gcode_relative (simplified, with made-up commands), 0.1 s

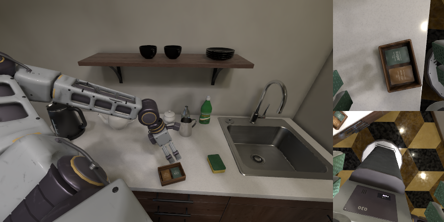R 353 8 676, 0 0 -100, 0 -100 0, 112. L 397 395 170, 34 -16 -93, -39 -92 1, 112. Camera 84 70 659, 56 63 -54, 75 -67 0

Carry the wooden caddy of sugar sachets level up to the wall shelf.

T1 G91 G1 X0.0 Y0.0 Z0.0 A0.0 B0.0 C0.0 S112.0
T2 G91 G1 X-2.2 Y-2.7 Z-9.6 A-0.2 B-0.4 C-0.4 S112.0
